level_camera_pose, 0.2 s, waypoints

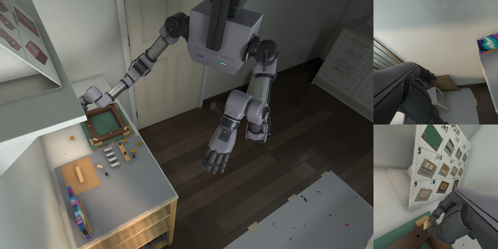R -558 1054 1031, -6 100 2, -88 -7 47, 0, tips 15 38 124, 21 55 125, 5 45 63, -12 43 55, -28 40 51. L 153 706 499, 0 100 0, 47 0 88, 96, tips 15 12 123, 26 -105 124, 5 -106 125, -16 -106 122, -40 -102 103. Base. Camera 1142, 6 73 68, 100 -8 0
R361764508494600502412493547000t500500500i500500500m500500500r500500500l500500500 L538676375500600500547500588096t500500500i500500500m500500500r500500500l500500500 B500500500

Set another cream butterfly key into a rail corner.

R357768514493600503418492557000t503510497i499490496
